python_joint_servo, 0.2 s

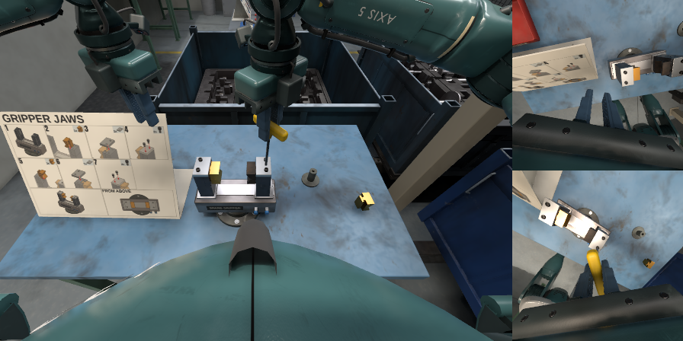R joints 98 20 -80 100 -81 101 -142, 409 -28 314, 1 0 -100, 68 -73 0, 16. L joints 104 48 -89 103 -78 99 -149, 447 211 318, 0 0 -100, -42 -91 1, 18. Torso joints 403. Base. Head -1 51. Camera 105 -1 566, 63 -1 -77, -1 -100 0
right.servo_j([1.704, 0.347, -1.398, 1.744, -1.413, 1.763, -2.473])
right.gripper.move(0.016)
left.servo_j([1.823, 0.837, -1.556, 1.794, -1.355, 1.726, -2.605])
left.gripper.move(0.018)
torso.move(0.403)
base.move(0.000, 0.000, 0.000)
head.move(-0.011, 0.884)

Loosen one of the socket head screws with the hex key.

right.servo_j([1.732, 0.345, -1.422, 1.724, -1.392, 1.749, -2.014])
right.gripper.move(0.000)
left.servo_j([1.825, 0.836, -1.555, 1.793, -1.353, 1.729, -2.604])
